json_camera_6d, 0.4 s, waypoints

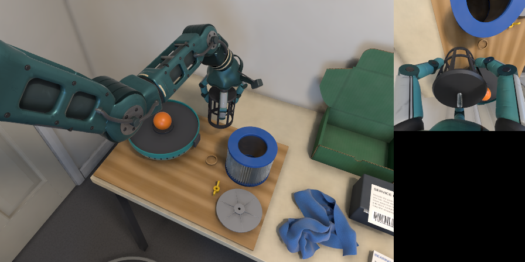R 72 -77 807, 1 63 78, -89 36 -28, 70, tips 0 -43 152, 37 22 152, -38 22 152. Base. Camera 747, -1 -63 -78
{"arm": {"position": [0.072, -0.077, 0.807], "rotation": [0.454, 0.689, -0.565, -0.891, 0.359, -0.279], "gripper": 0.070, "thumb": [0.000, -0.043, 0.152], "index": [0.037, 0.022, 0.152], "middle": [-0.038, 0.022, 0.152]}, "base": [0.000, 0.000, 0.000]}

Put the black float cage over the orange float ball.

{"arm": {"position": [0.002, -0.113, 0.761], "rotation": [0.667, 0.575, -0.474, -0.745, 0.518, -0.420], "gripper": 0.055, "thumb": [0.000, -0.022, 0.146], "index": [0.010, 0.006, 0.143], "middle": [-0.012, 0.007, 0.144]}, "base": [0.000, 0.000, 0.000]}
